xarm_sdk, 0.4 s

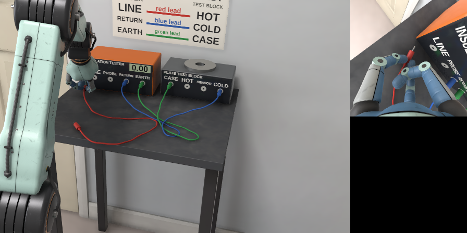R 530 285 834, 42 29 -86, 63 -78 5, 12, tips 0 -12 141, -18 -10 95, -2 9 145. Camera -393 -497 1366, 80 38 -47, 46 -89 6
arm.set_servo_cartesian([529.7, 285.0, 834.4, 176.8, -30.7, 40.7])
arm.set_gripper_position(69)
arm.move_thumb(0.0, -11.6, 141.1)
arm.move_index(-17.8, -10.1, 95.0)
arm.move_middle(-2.0, 9.0, 144.7)

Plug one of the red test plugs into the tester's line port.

arm.set_servo_cartesian([531.7, 272.5, 856.3, 179.8, -29.5, 23.1])
arm.set_gripper_position(115)
arm.move_thumb(0.0, -15.3, 137.4)
arm.move_index(-17.8, -10.0, 95.6)
arm.move_middle(5.2, -15.4, 130.2)
